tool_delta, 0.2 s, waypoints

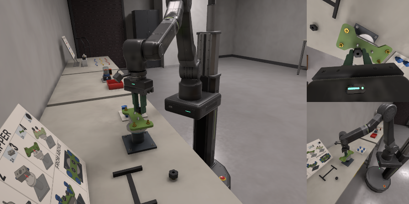R -66 299 728, 0 100 0, -76 0 65, 27. Base. Camera 1323, -2 35 94, 100 5 0

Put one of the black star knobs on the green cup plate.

R513500506500499494487 B500500500
